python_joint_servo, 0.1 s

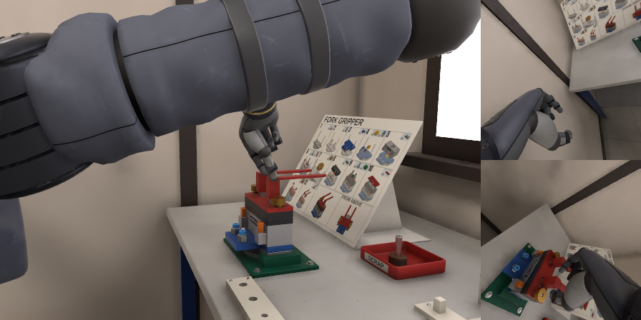R joints 113 46 -106 115 71 -53 18, 556 -130 175, 31 -23 -92, 61 79 1, 23, tips 15 20 124, 15 74 125, 6 43 73, -10 41 63, -22 40 57. L joints 46 65 -23 116 66 -88 29, 510 341 173, 0 0 -100, -100 9 0, 24, tips 15 -20 124, 15 -74 126, 6 -43 74, -10 -40 66, -22 -39 59. Torso joints 579. Base. Camera -73 -542 308, 79 60 -15, 60 -80 0
right.servo_j([1.966, 0.804, -1.856, 2.001, 1.238, -0.933, 0.321])
right.gripper.move(0.023)
right.move_thumb(0.015, 0.020, 0.124)
right.move_index(0.015, 0.074, 0.125)
right.move_middle(0.006, 0.043, 0.073)
right.move_ring(-0.010, 0.041, 0.063)
right.move_little(-0.022, 0.040, 0.057)
left.servo_j([0.807, 1.143, -0.402, 2.033, 1.144, -1.540, 0.507])
left.gripper.move(0.024)
left.move_thumb(0.015, -0.020, 0.124)
left.move_index(0.015, -0.074, 0.126)
left.move_middle(0.006, -0.043, 0.074)
left.move_ring(-0.010, -0.040, 0.066)
left.move_little(-0.022, -0.039, 0.059)
torso.move(0.579)
base.move(0.000, 0.000, 0.000)

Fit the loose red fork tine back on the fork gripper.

right.servo_j([2.009, 0.859, -1.850, 2.018, 1.311, -0.948, 0.293])
right.gripper.move(0.025)
right.move_thumb(0.015, 0.019, 0.124)
right.move_index(0.015, 0.076, 0.125)
right.move_ring(-0.010, 0.042, 0.064)
right.move_little(-0.021, 0.040, 0.059)
left.servo_j([0.807, 1.142, -0.404, 2.035, 1.141, -1.541, 0.510])
left.move_middle(0.006, -0.043, 0.075)
left.move_ring(-0.010, -0.040, 0.065)
left.move_little(-0.021, -0.039, 0.059)
torso.move(0.580)
